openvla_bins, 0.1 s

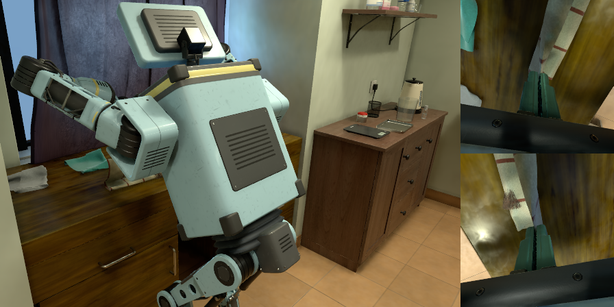R -286 -29 1478, -26 80 54, -68 -55 49, 2. L -423 13 1357, -26 80 54, 68 55 -49, 2. Base. Camera 1399, 4 -93 -36

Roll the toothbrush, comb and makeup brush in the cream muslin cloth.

132 132 126 131 127 131 8 131 132 126 131 127 130 8 128 128 128
